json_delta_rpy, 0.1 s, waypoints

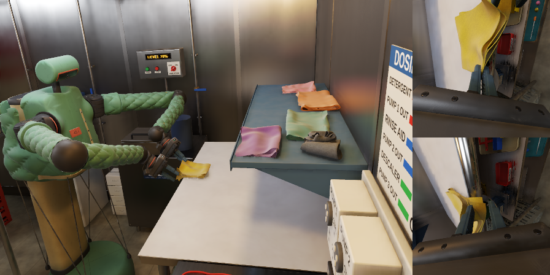R 687 -37 903, 77 18 -62, -60 -15 -79, 30. L 697 86 935, 76 -15 -63, -62 13 -78, 4. Base. Camera 1328 -1417 1646, -30 89 -34, 95 29 -8

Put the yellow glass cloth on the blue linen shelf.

{"right": {"position": {"x": 1.3, "y": -0.2, "z": -1.8}, "rotation": {"roll": 0.0, "pitch": 0.0, "yaw": -0.1}, "grip": 0.22}, "left": {"position": {"x": -0.4, "y": 0.3, "z": -0.3}, "grip": 0.00}, "base": {"forward": 0.3, "left": -0.1, "turn_left": 0.0}}
